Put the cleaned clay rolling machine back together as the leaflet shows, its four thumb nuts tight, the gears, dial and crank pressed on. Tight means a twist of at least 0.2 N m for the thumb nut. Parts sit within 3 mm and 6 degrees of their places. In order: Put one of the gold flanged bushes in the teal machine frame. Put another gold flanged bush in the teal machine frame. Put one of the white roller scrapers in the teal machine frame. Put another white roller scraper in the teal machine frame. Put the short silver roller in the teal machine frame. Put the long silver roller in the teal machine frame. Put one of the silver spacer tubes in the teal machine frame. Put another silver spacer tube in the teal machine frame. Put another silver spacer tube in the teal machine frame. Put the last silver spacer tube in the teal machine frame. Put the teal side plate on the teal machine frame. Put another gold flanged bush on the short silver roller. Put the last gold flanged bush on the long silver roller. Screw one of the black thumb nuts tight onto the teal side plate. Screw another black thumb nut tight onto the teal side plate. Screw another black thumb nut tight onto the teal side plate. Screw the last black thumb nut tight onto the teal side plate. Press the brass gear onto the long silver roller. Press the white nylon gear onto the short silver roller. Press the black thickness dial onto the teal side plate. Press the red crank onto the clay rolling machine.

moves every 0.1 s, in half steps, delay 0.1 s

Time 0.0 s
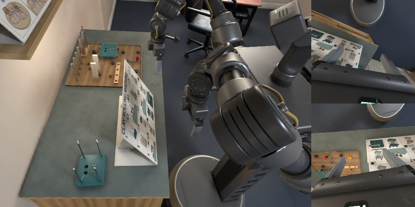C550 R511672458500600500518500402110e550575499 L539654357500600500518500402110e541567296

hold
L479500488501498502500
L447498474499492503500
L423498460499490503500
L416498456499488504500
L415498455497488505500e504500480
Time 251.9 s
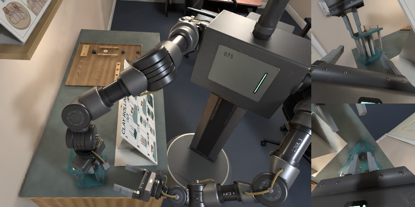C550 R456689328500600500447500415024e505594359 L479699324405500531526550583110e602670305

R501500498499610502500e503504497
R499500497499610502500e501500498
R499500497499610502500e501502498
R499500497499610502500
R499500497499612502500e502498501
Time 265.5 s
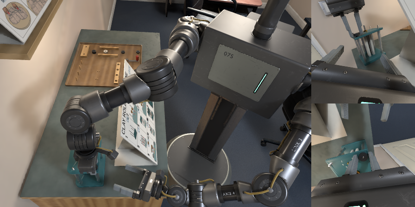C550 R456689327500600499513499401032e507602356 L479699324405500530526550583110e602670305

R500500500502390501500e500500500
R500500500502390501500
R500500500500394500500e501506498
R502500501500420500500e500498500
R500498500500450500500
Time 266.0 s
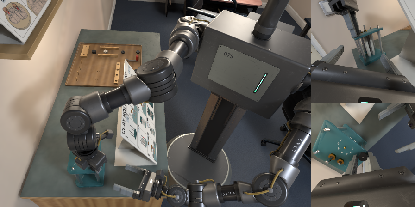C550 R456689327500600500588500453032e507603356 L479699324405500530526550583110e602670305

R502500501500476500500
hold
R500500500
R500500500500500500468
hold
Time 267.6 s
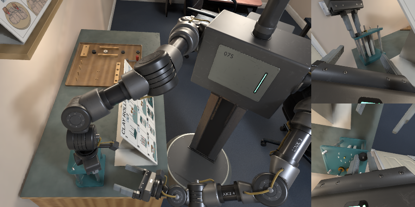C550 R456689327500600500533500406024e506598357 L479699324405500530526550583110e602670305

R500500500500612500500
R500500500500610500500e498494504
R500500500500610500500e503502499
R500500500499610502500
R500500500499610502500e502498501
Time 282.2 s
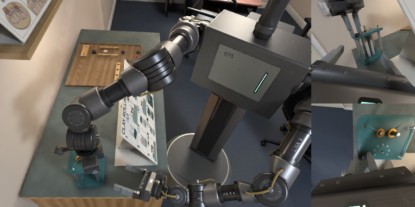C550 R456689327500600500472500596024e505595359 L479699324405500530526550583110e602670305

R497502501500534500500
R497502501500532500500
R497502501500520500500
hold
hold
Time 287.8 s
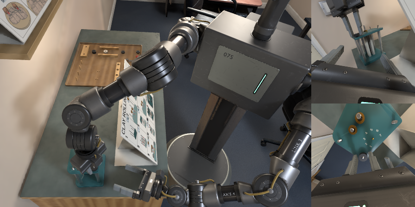C550 R456690327500600500549500587032e505595359 L479699324405500530526550583110e603670305

R502500501500396500500
R500500500500398500500
R500500500500396500500
R499500502500400500500
R501500503500424500500
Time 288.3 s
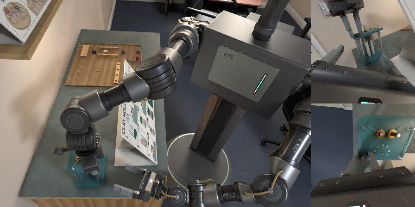C550 R456690327500600500460500592032e507601357 L479699324405500530526550583110e603670305

R502500501500452500500e503498499
R500498500500478500500
hold
R499500502500500500500
R500502500500500500468
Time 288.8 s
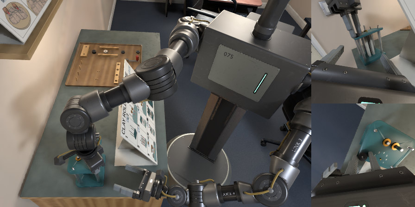C550 R456689328500600500434500575032e507601356 L479699324405500530526550583110e603670305

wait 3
R499498502
hold
hold
R499498502500504500500
R499498502500512500500
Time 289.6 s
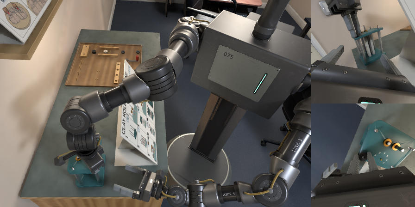C550 R456690327500600500434500575024e507602356 L479699324405500530526550583110e603670305

R499498502500524500500
R499498502500532500500
R499498502500536500500
R499498502500536500500
R499498502500530500500
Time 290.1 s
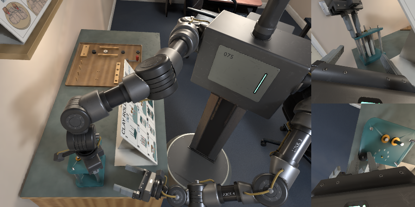C550 R456690327500600500450500587024e507600357 L479699324405500530526550583110e603670305

R499498502500520500500
hold
hold
R499498502500514500500
R499498502500528500500
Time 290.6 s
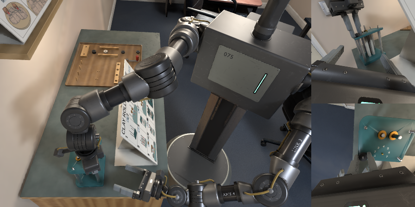C550 R456690327500600500463500593024e506600357 L479699324405500530526550583110e603670305

R499498502500534500500
R499498502500534500500
R499498502500534500500
R499498502500532500500
R499498502499522502500
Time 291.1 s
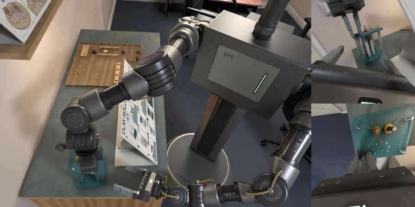C550 R456690327500600500488500599024e506598357 L479699324405500530526550583110e603670305

hold
hold
R499498502500514500500
R499498502500526500500
R499498502500534500500
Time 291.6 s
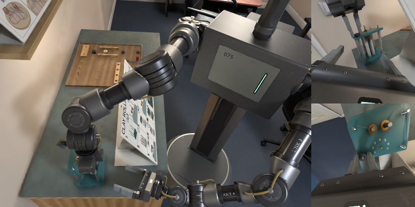C550 R456690327500600500500500600024e506597357 L479699324405500530526550583110e603670305

R499498502500534500500
R499498502500534500500
R499498502500532500500
R499498502500522500500
hold
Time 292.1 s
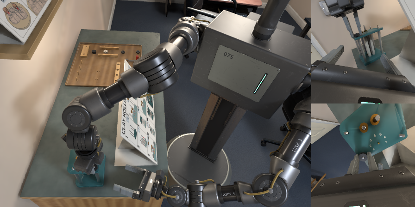C550 R456690327500600500528500596024e506596358 L479699324405500530526550583110e603670305

hold
R499498502500502500515
R499498502500502500508
hold
hold
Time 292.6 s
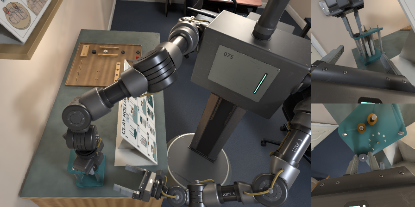C550 R455690327500600500532500595037e505595358 L479699324405500531526550583110e603670305

hold
hold
hold
R502492501
R502482501
R500464500
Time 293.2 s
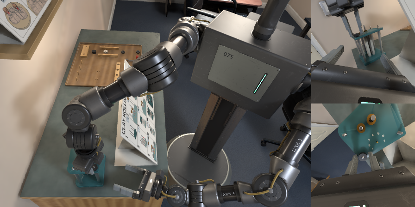C550 R456689327500600500532500595032e506595358 L479699324405500531526550583110e603670305

R501450503500498500500
R498444523500496500500
R497450551500492500505
R495470576500488500500
R495488592500486500500
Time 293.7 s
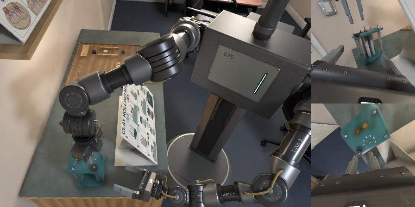C550 R455677334500600499529501596032e508587360 L479699324405500531526550583110e603670305

R494502598503484499500
R494504598503484499500
R492504597501484498500e495492507
R491502599500484500500
R493504600502484501500
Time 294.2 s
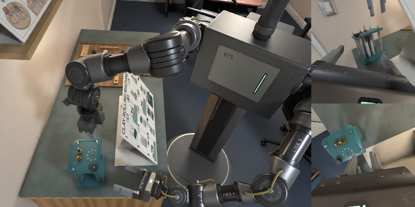C550 R453677359500600499515501599037e511584360 L479699324405500531526550583110e603670305

R493504600502484501500
R494506598500486500500
R495504596500488500500
R496504599503490499500
R499504598503490499500e457494523
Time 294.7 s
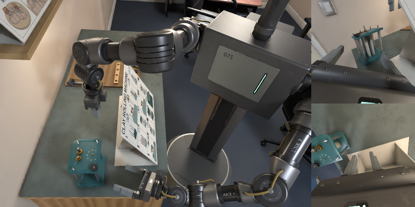C550 R451678384500600499502501600037e504584363 L479699324405500531526550583110e603670305

R500506598
R500506598500496500500
R502508599
R502508599
R502508599
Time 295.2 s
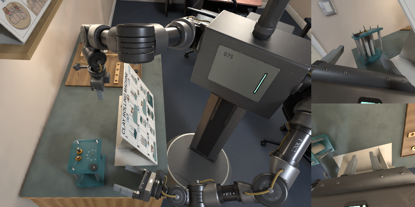C550 R451680410500600499498501600037e491583370 L479699324405500530526550583110e603670305

R504506600
R502506599
R502508599e436498566
R503508597
R503506597
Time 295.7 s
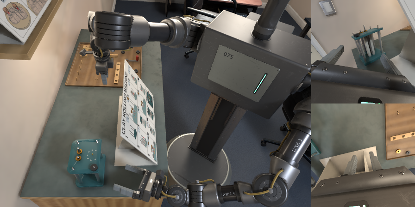C550 R452682436500600500498500600037e475584384 L479699324405500531526550583110e603670305

R505506598
R505508598
R509512598
R515516596
R528524591
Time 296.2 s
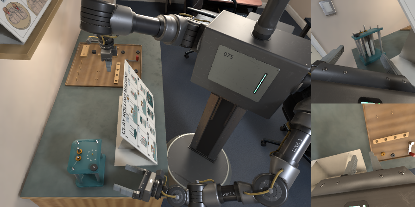C550 R453684461500600500498500600037e460585405 L479699324405500530526550583110e603670305

R538532582
R548538576
R555542568
R561546564
R563546561
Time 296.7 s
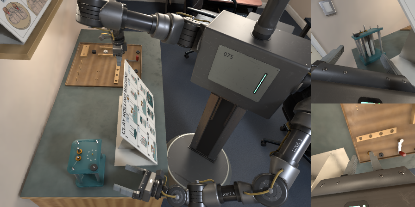C550 R464694481500600500498500600037e450593428 L479699324405500531526550583110e603670305

R563548560
R561548560
R561550560
R556554555
R541568540
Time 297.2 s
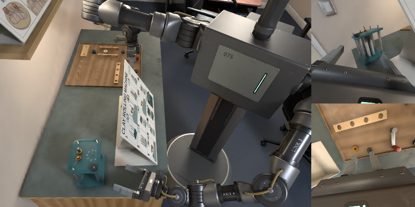C550 R480706497500600500498500600037e447604454 L479699324405500531526550583110e603670305

R526580525
R511576509
R504562502
R500542500
R500524500
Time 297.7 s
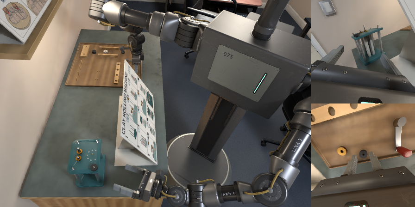C550 R485725501500600500498500600037e450613471 L479699324405500530526550583110e603670305

R500510500
hold
R500500500
hold
R500500500500502500495
R500500500500504500500
R497500501500506500500
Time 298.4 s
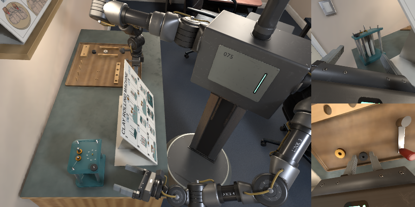C550 R485727501500600500498500600037e450614473 L479699324405500530526550583110e603670305

R497498501500506500505
R500498500500502500514
hold
R500500500500500500466
hold
